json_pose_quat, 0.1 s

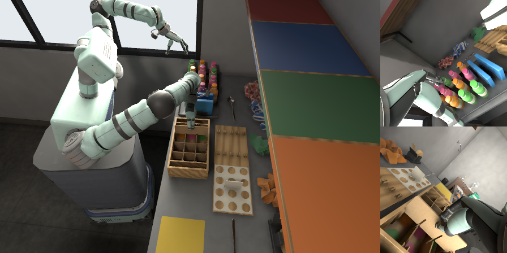R 499 -32 900, -1 -18 -98, -17 -97 18, 0, tips 14 34 103, 18 43 105, 6 44 104. L 446 341 1052, 0 0 -100, -100 0 0, 81, tips 13 10 103, 18 -89 104, 3 -90 105. Base. Camera 450 -633 1645, 5 63 -77, 100 -6 1
{"right": {"position": [0.499, -0.032, 0.900], "rotation": [0.091, 0.992, -0.083, 0.005], "gripper": 0.000, "thumb": [0.014, 0.034, 0.103], "index": [0.018, 0.043, 0.105], "middle": [0.006, 0.044, 0.104]}, "left": {"position": [0.446, 0.341, 1.052], "rotation": [0.001, 0.708, -0.707, 0.000], "gripper": 0.081, "thumb": [0.013, 0.010, 0.103], "index": [0.018, -0.089, 0.104], "middle": [0.003, -0.090, 0.105]}, "base": [0.000, 0.000, 0.000]}

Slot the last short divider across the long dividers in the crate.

{"right": {"position": [0.499, -0.032, 0.898], "rotation": [0.092, 0.992, -0.083, 0.000], "thumb": [0.018, 0.060, 0.089], "index": [0.015, 0.024, 0.094], "middle": [0.004, 0.035, 0.099]}}
